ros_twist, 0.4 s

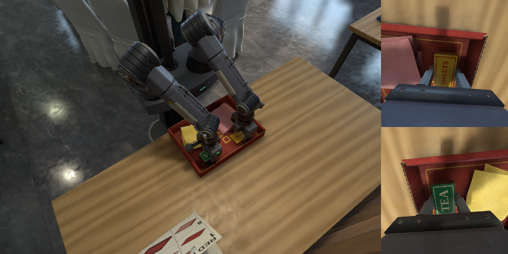R 473 -124 807, 0 0 -100, -100 3 0, 49. L 480 50 803, 0 0 -100, 100 -3 0, 49. Base. Camera 836 -386 1706, -49 26 -83, 57 82 -8

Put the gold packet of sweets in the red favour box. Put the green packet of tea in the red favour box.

right_twist: {linear: {x: 0.000, y: 0.001, z: -0.012}, angular: {x: 0.00, y: 0.00, z: 0.00}}
right_gripper: {position: 0.046}
left_twist: {linear: {x: -0.003, y: 0.000, z: -0.006}, angular: {x: 0.00, y: 0.00, z: 0.00}}
left_gripper: {position: 0.047}
cmd_vel: {linear: {x: 0.000, y: 0.000}, angular: {z: 0.000}}
